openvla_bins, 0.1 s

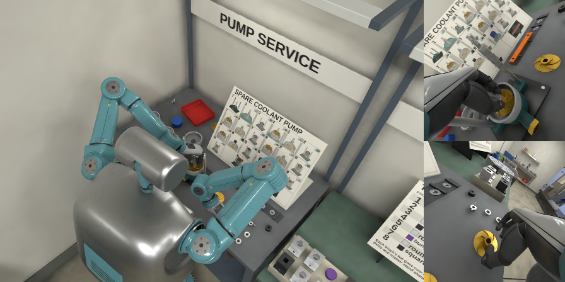R 55 334 1316, 9 58 81, 61 61 -50, 25, tips 17 19 107, 17 74 107, 6 43 74. L -77 97 1436, -3 63 78, -90 32 -29, 14, tips 16 -31 124, 24 -59 125, 6 -60 125. Base. Camera 1240, 3 -65 -76

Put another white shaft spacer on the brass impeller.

128 128 128 128 128 128 66 128 128 128 128 128 128 128 128 128 128 128 128 128 127 127 0 128 130 129 129 127 129 128 126 129 128 128 128
